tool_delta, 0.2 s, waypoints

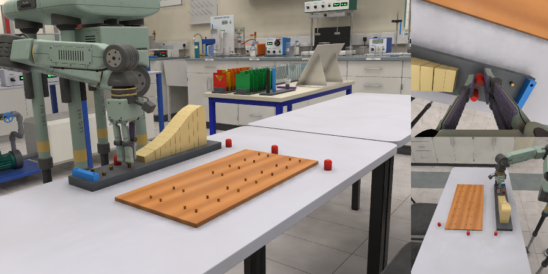R -209 273 1053, 0 100 0, -43 0 -90, 18. Base. Camera 1081, -1 22 98, 100 4 0

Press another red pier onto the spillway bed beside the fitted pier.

R500500506500499500490
